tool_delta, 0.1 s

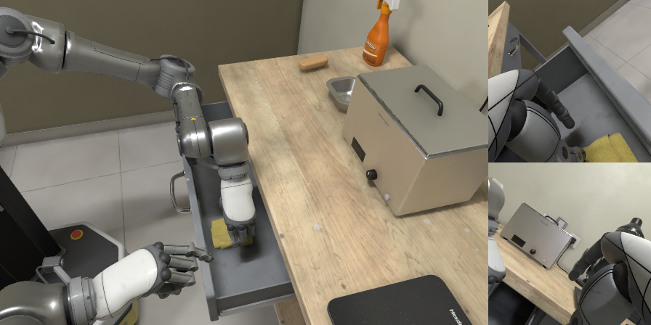R -91 536 265, 61 74 27, 68 -67 29, 43, tips 12 10 134, 16 91 136, 7 48 80, -11 43 71. L -25 703 443, 0 100 2, -23 -2 97, 15, tips 15 -28 135, 17 -73 136, 7 -47 80, -11 -43 71. Camera 1494, 0 72 69, 100 0 0

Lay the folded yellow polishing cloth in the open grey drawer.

R500500500t501500500i500500500m500499500r500500500 L500499519501500499503t500502500i500497500m500500499r500500500
